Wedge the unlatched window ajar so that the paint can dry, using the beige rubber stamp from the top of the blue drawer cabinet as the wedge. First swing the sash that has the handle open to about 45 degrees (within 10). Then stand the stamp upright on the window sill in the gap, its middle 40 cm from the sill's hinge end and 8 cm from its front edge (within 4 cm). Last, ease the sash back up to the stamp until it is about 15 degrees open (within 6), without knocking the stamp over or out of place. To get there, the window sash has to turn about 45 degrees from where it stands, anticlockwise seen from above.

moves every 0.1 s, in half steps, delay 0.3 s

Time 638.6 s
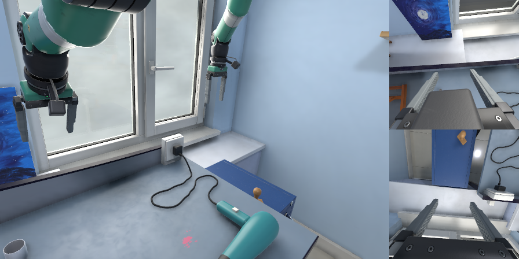C522 R525558484500600500429500429080e534454441 L417557372466588534571500571080e479483310

hold
E510497
E534488
E569476
E602464
E624456
E630454
E617459
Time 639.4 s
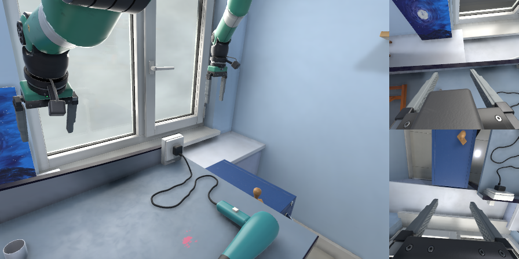C522 R525558484500600500429500429080e534454441 L417557372466588534571500571080e479483310

E588469
hold
hold
hold
hold
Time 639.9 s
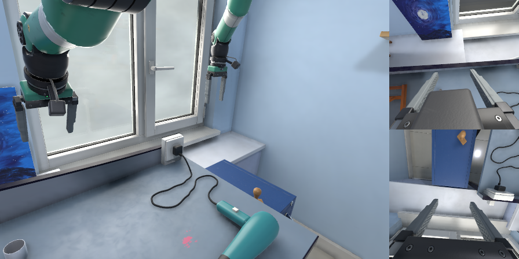C522 R525558484500600500429500429080e534454441 L417557372466588534571500571080e479483310

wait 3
R499500510504502500500 L506498504500502500500
R500500520508502503500 L513498509500506500500
R501500536516504503500e506502500 L523496516502512500500
R502498550522506506500e508502501 L532496523502516500500
R503494568530510506500e511514491 L546492530504522500500
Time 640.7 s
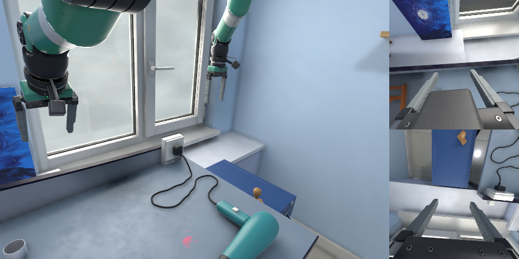C522 R525558484500600500429500430080e534454441 L418557372466588534571500570080e479483310

R506490583536512507500e514526479 L557490537504526500500
R507484591541514509500e516532475 L567488539504530500500
R508476599545514510500e516522481 L575488542506532500500
R510468603547514512500e515512491 L581488540506534500500
R512462605549514512500e511492509 L583488539506534500500
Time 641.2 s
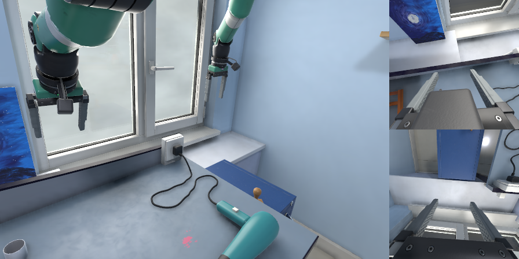C522 R525557493497599515426508433080e536456440 L424556376470587539578499562080e480482309

R512456603549514512500e511494507 L584486535506534500500
R514448601549514512500e509488513 L584486529506534498500
R516442598549514510500e512504497 L584486525506534498500
R519434592549514510500e513510493 L583486520506536498500
R523428586551512510500e516522481 L585486517506536498500
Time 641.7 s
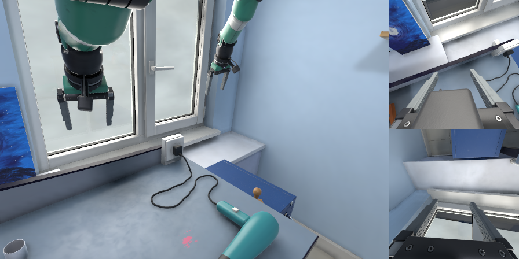C522 R527552513493590544419520445080e539457439 L439554384478586547589498545080e481482305

R524424578551512512500e516524479 L585486513506536498500
R524418574551512512500 L587484511506534498500
R525412570549510512500 L588484507506534498500
R527406562550508506500 L588482505506534498500
R528404556550504500500 L588484501506536498500
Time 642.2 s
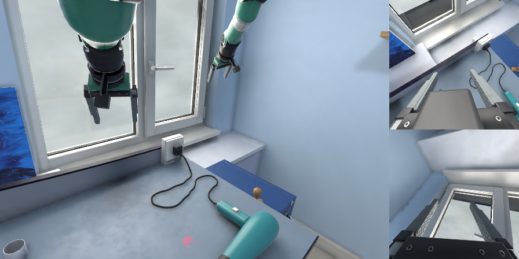C522 R531539530492571570413530460080e541459438 L455551388490584554597497523080e481481300

R524406546549498492500 L587482497506536498500
R517408539547494486500 L585480495508536499500
R509410533546488481500 L583480490508534499500
R500412526544484477500 L581480486506534498500
R490416519542480475500 L581478484506534496500
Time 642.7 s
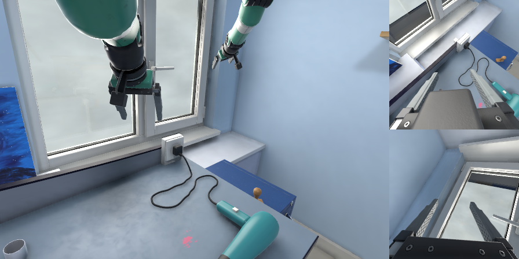C522 R536522542493544589411537475080e543462435 L471548389503582557600496501080e480481296

R481420513540480473500 L582478480506536496500
R476426504536478471500 L582478476506536496500
R470432498534476471500 L580478474506536496500
R463440491532474470500 L579478470506534496500
R457446487532472470500 L577476466506534496500
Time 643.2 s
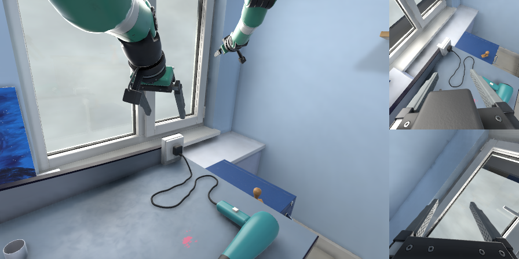C522 R536506547488519598419556480080e545462435 L487544386516579559598496478080e477480291

R449452482530470470500 L573476464506534496500
R446458476529468468500 L571476459506536496500
R440466471527468468500 L570476457506536496500
R439472465525466468500 L570474455506536496500
R437480461522466470500 L568472451506534496500
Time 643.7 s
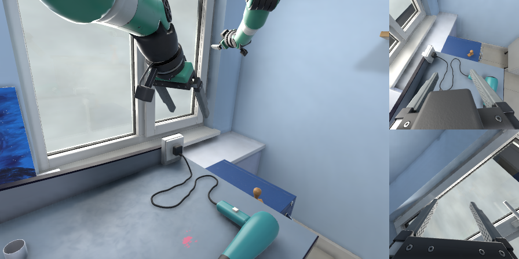C522 R529494546474501597436574482080e546464433 L501539381531576557590496457080e473478287

R435488459520464469500 L568472449506534494500
R435496455518462469500 L564472447506534494500
R438504451518462469500 L558474444506536494500
R438510445516460469500 L557472444506536494500
R439518439514460469500 L553474440506536494500
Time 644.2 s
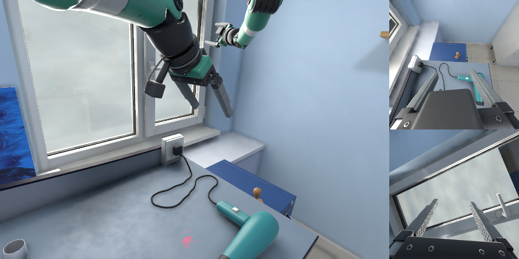C522 R517489540453494588457589483080e547466430 L514534372544574551578497437080e467477285

R439524435510460469500 L553472440506534494500
R443530433510458471500 L551472438504534494500
R445534428508458471500 L547470433504534494500
R450536424506456472500 L543470433504534494500
R454536420504458474500 L539470433504534494500
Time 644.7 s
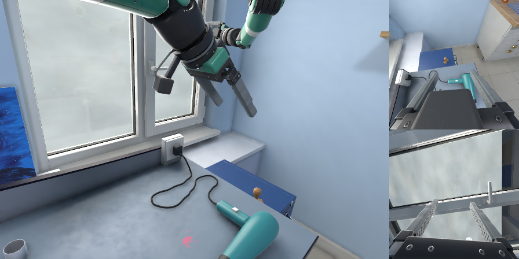C522 R505491529432497573480597485080e548467429 L525529362557570543562498421080e461475283

R460536421502458476500 L533472434504532494500
R468534425500462480500 L531476442504528494500
R475528432499468484500 L524480450504524496500
R482522444499474488500 L519482459502518496500
R487514457499480492500 L514486469502514496500
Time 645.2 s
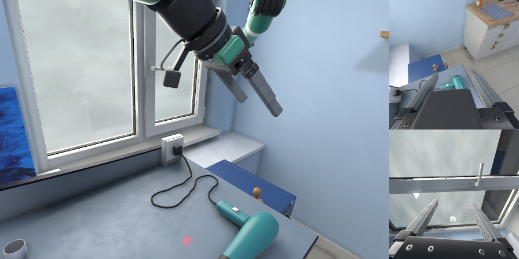C522 R496497515415508552501599487080e548468428 L533524349568567531543499410080e453473283

R492508473 L510490481
R495504486 L505496490500506498500
hold
R498500498500498500500
hold
